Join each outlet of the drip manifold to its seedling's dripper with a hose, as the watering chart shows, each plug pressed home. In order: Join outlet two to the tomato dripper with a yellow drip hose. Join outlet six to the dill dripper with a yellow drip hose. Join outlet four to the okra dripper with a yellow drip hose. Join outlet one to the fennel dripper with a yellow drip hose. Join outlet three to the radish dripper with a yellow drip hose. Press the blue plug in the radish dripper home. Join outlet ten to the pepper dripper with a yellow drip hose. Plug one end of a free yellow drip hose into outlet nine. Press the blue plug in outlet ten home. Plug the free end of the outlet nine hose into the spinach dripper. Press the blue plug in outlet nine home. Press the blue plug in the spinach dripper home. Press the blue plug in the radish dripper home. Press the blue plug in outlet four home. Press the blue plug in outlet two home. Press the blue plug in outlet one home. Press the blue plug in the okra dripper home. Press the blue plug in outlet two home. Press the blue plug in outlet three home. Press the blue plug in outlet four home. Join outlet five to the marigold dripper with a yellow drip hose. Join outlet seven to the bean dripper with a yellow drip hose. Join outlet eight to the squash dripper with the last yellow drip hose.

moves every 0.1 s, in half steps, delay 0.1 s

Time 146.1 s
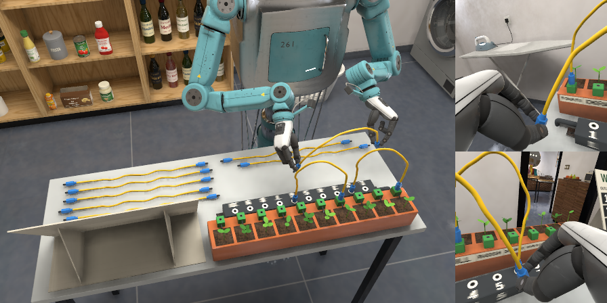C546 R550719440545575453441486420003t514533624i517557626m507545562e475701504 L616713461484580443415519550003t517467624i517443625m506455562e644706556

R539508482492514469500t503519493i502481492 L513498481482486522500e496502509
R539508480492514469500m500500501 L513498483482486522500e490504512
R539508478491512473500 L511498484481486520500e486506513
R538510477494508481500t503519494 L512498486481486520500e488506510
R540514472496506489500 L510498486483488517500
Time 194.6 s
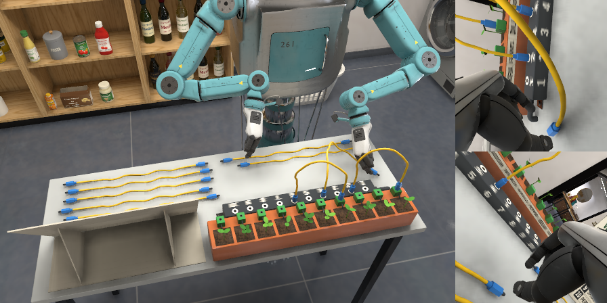C546 R513726464472594482502482402013t515527624i515566625m506544574e452689504 L613734455554582480531503595027t515482625i515424625m506456575e658682522

hold
hold
L502500500500506502500t500494500i500505500
L504500501501512504500
L507500503501514506500t500494500
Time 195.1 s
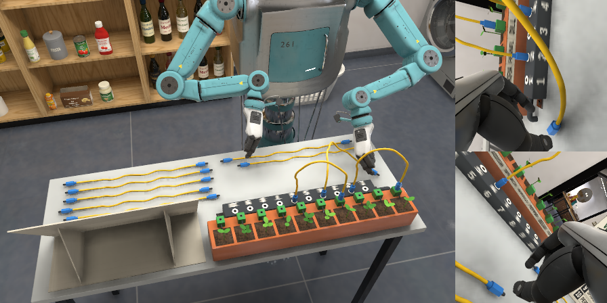C546 R513726464472594482502482402013t515527624i515566625m506544574e452689504 L614734455551583478536503593020t515477625i515428625m506456575e660681523

L505502505503516506500t500499500
L507502505503520506500t500492498i501508499m500500499
L507502505501520506500t500499500i500502500m500500499
L505506505501520506500t500495499i500504499e525478514
L505510503503520506500t500488497i501510497m500500497
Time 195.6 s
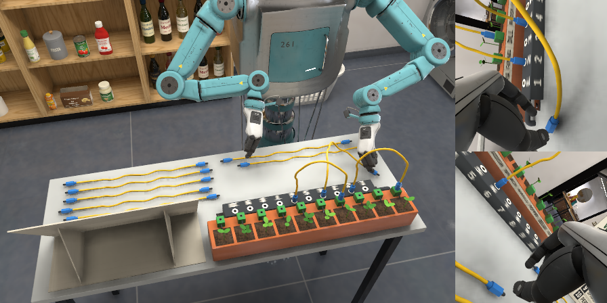C546 R513726464472594482502482402013t515527624i515566625m506544574e452689504 L615735456543586471552503586012t516472624i515433625m506456574e667677528

L506516501503514504500t500502500i500499500m500500501
L505522503501508504500
L502522502500504502500i499494502
L500518500
L498512498
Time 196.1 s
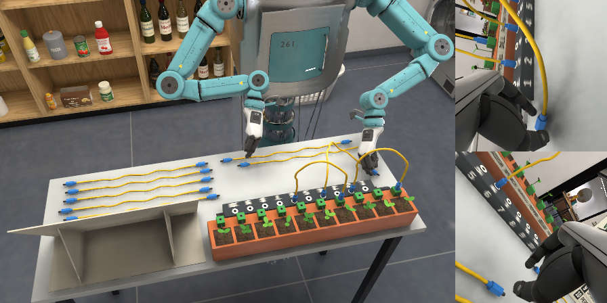C546 R513726464472594482502482402013t515527624i515566625m506544574e452689504 L616740456539587470556503583016t515475624i515432625m506456575e668676529

L500510500
hold
hold
L500502500t500498500i500503500
Lt500496500i500505500
hold
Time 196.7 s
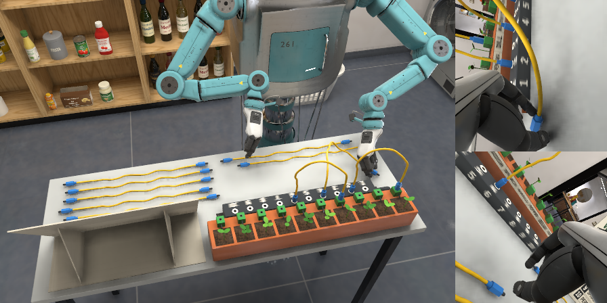C546 R513726464472594482502482402013t515527624i515566625m506544574e452689504 L616741456540587470556503583012t514473624i515435625m506456575e668677530

Lt501496500i500505500
Lt501497500i500505500
Lt501497500i500505500
Lt501496500i501505500
Li501505500
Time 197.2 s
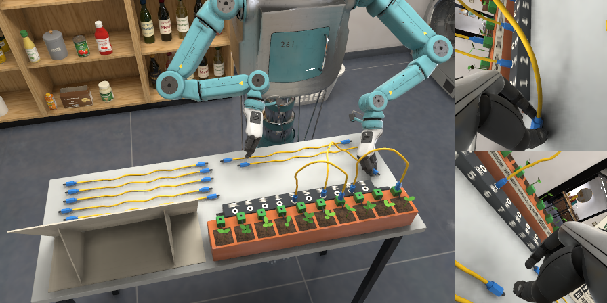C546 R513726464472594482502482402013t515527624i515566625m506544574e452689504 L616741456540587470556503583006t514470624i516441626m506456575e668677530

Lt501498500
Lt502487496i502514495m500500498
Lt504473489i505527486m500500497
Lt504467485i506531482m500500497
Lt504474490i505524488m500500497
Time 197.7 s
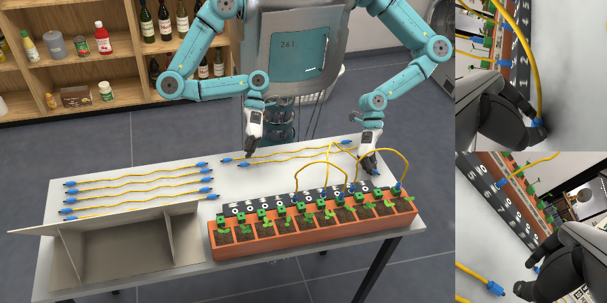C546 R513726464472594482502482402013t515527624i515566625m506544574e452689504 L616741456540587470556503583002t514468624i516444625m506456572e668677530

Lt503483494i503516493m500500497
Lt503484495i502515494m500500497
Lm500500497
Lt504480492i503519491m500500497
Lt503483494i503516493m500500497
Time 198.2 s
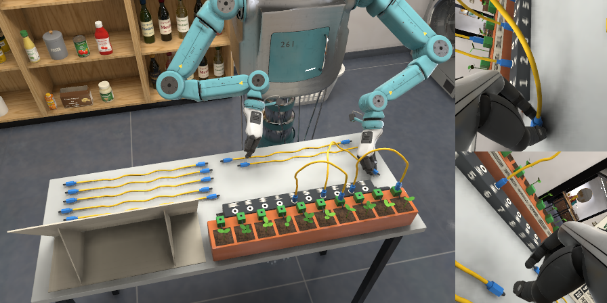C546 R513726464472594482502482402013t515527624i515566625m506544574e452689504 L616741456539587470556503583003t514468624i516444625m507456567e668677530

L500498500m500500497
L498488500t503484495m500500497
L498476500
L500462500
L502452500m500499498
L502448500497492507500
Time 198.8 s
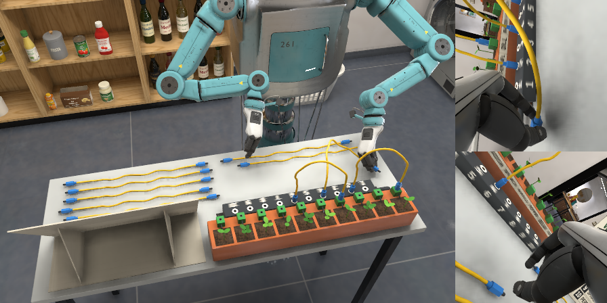C546 R513726464472594482502482402013t515527624i515566625m506544574e452689504 L615735456539587469556503583003t514468624i516444625m507456564e670674529

L500450500495484515500
L498458502492480520500
L500468502490478520500
L502476502490478520500e505502513
L504480501490478520500e504502511
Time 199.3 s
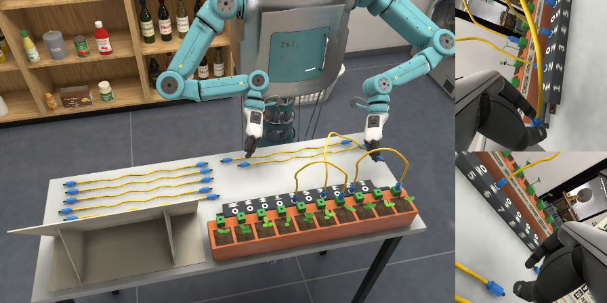C546 R513726464472594482502482402013t515527624i515566625m506544574e452689504 L615724456531590469541517590004t514468624i516444625m507455562e672673533

L503486504492478522500
L500488502492476522500
L502486502490476520500
L500486502490478520500
L502488502492478520500
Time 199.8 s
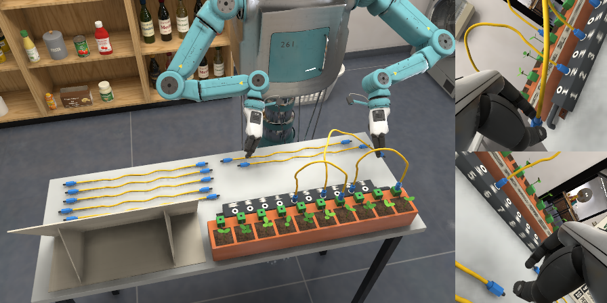C546 R513726464472594482502482402013t515527624i515566625m506544574e452689504 L615720457519592467517530594004t514468624i516444625m507455562e672676536

L502490502492478522500
L502490502490478520500
L500490502490478520500
L500490500490478520500
L502492500490478522500
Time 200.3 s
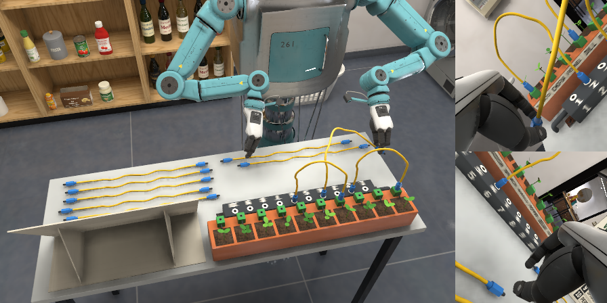C546 R513726464472594482502482402013t515527624i515566625m506544574e452689504 L615717457507592461488539591004t514468624i516444625m507455562e670680540

L502492500492476522500e493512503
L500490500492476520500t504483494i503515494
L500490498490478520500
L499492496490478520500
L497494496490478520500
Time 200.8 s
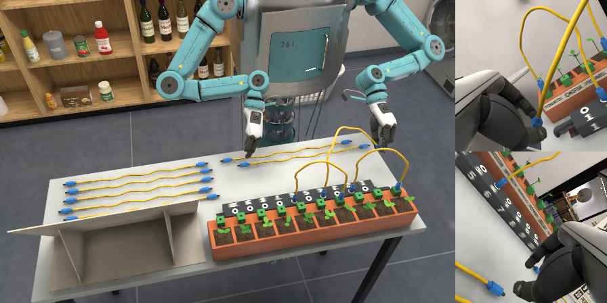C546 R513726464472594482502482402013t515527624i515566625m506544574e452689504 L615714457498589455463541583003t515468624i518444625m507455562e667685541

L497494496492478520500
L497492496492478522500
L497492496490476522500
L497494494490476520500
L495496495492478520500
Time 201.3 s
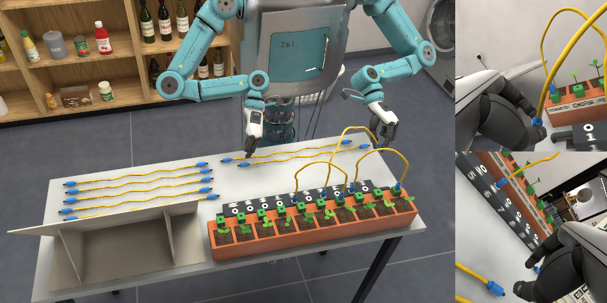C546 R513726464472594482502482402013t515527624i515566625m506544574e452689504 L614712455491584446439538569003t515468623i518444625m507455562e661691541

L497494493492478520500e478516494
L497496493490478520500e477516494
L497496493490478520500e473520495
L495496493490478522500e471522495
L494496491490476522500e468520494
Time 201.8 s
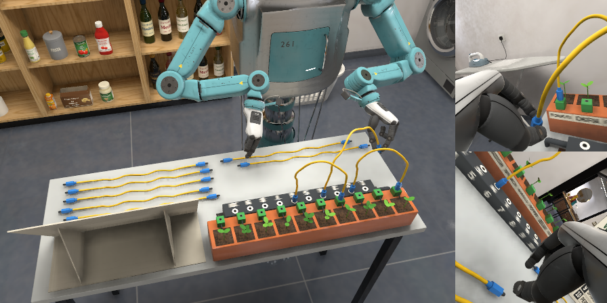C546 R513726464472594482502482402013t515527624i515566625m506544574e452689504 L613710453487576436418528550003t515467623i518444625m507455562e655696540

L494498491492476520500
L494498491492478520500
L494500489490478520500
L494500489490478520500
L494500491492480520500
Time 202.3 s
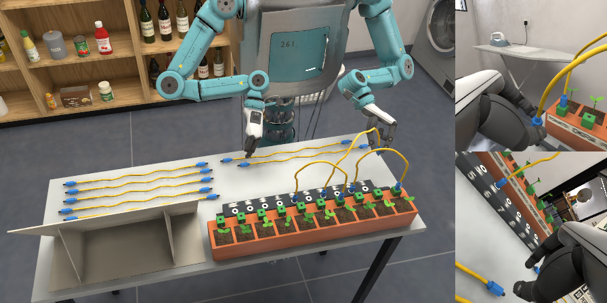C546 R513726464472594482502482402013t515527624i515566625m506544574e452689504 L611710450487568428406515531003t515467623i518444625m507455562e645701539

L496500491493484518500
L496500491494486513500
L497500493496488509500t505484495
L497500496497492507500
L498502498499496504500
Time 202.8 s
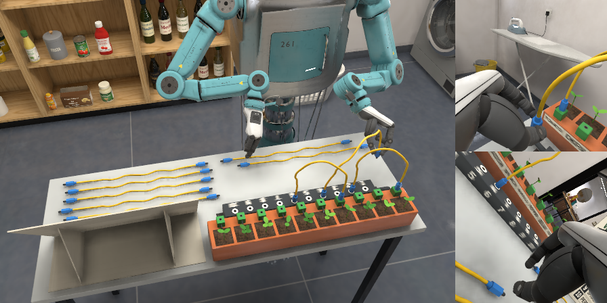C546 R513726464472594482502482402013t515527624i515566625m506544574e452689504 L610710447489562423401503517003t516468624i518444625m507455562e639703538

hold
hold
hold
hold
L499496492502498500500
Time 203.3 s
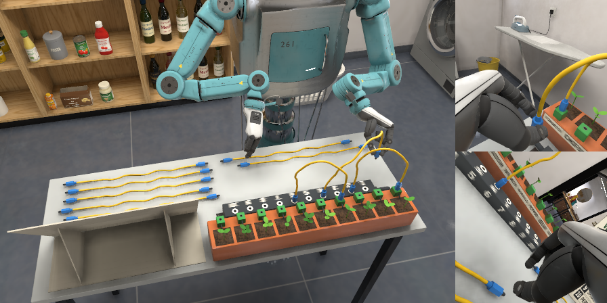C546 R513726464472594482502482402013t515527624i515566625m506544574e452689504 L610710447489562423401502516003t517468624i518444625m507455562e639704538

L497490484504498501500
L494488479506498501500e490492469
L494490477506496501500
L493488473507496503500
L494488467507496503500
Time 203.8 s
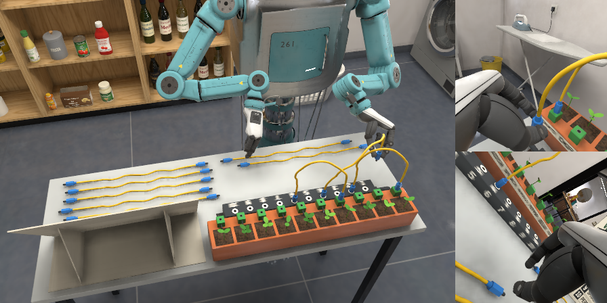C546 R513726464472594482502482402013t515527624i515566625m506544574e452689504 L609707442490566425401500513003t517468624i518444625m507455562e635702530

L493492465504496501500
L493496465504496499500
L495498464502496500500
L495500464500496500500
L497504464500496500500
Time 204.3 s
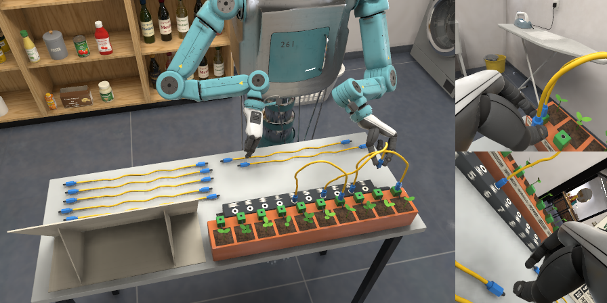C546 R513726464472594482502482402013t515527624i515566625m506544574e452689504 L607707431493568427400500509003t517468624i518444625m507455562e628699522

L498506466500496500500e487486476
L498506466e490486478
L498508468e488488480
L498512470e489492484
L498516476e490494490
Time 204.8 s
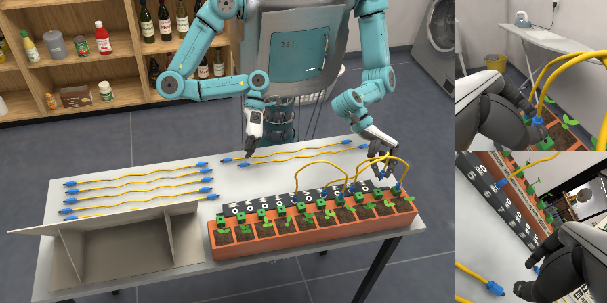C546 R513726464472594482502482402013t515527624i515566625m506544574e452689504 L606709422494568427400500508003t517468624i518444625m507455562e625696517

L501516482e493496493
L499514486e495496495
L500512488
L498510490
hold
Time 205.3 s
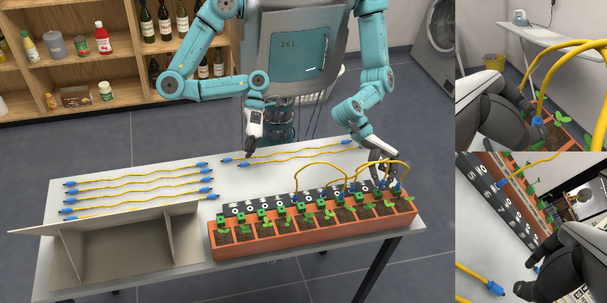C546 R513726464472594482502482402013t515527624i515566625m506544574e452689504 L606712419494568427400500508003t517468624i518444625m507455562e623695515

hold
hold
L502502500500498498500
L502506500499498496500
L500506500501500496500
L500506500t502483495
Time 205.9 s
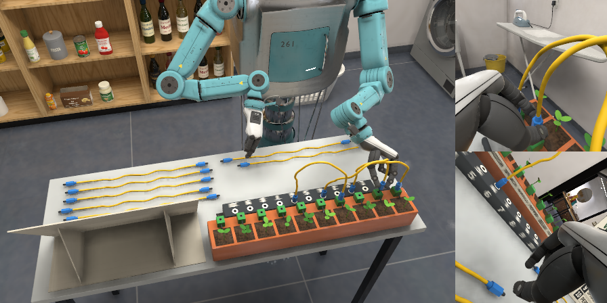C546 R513726464472594482502482402013t515527624i515566625m506544574e452689504 L607713419496568427400502507003t517468624i518444625m507455562e623695515

L500506500
L500506500
L500506500
L500508500
L500508500
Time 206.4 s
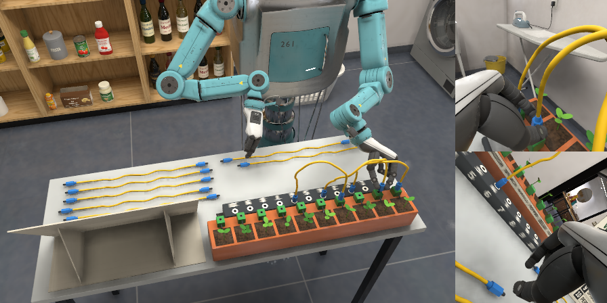C546 R513726464472594482502482402013t515527624i515566625m506544574e452689504 L607715419496568427400502507003t516468624i518444625m507455562e622695515

L500512500t503481493i502517492
L500512500t502477491i502521490
Lt503474489i503524488
Lt502471487i502528485
Lt503468485i504531482
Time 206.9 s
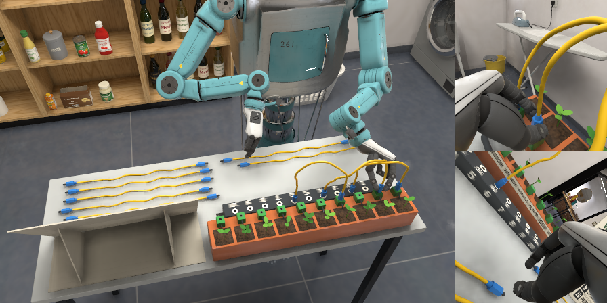C546 R513726464472594482502482402013t515527624i515566625m506544574e452689504 L606716419496568427400502507002t518466623i517444625m507455562e622696516

Lt504465482i507534480
hold
L502508502
L500512502t503466483
L500514502
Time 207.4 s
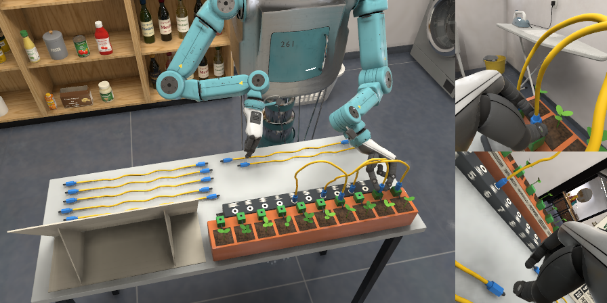C546 R513726464472594482502482402013t515527624i515566625m506544574e452689504 L606716419496568427400502507001t518466623i516444625m507455562e622696516

L500516502
hold
L500516502
L500518502
Lt500466483
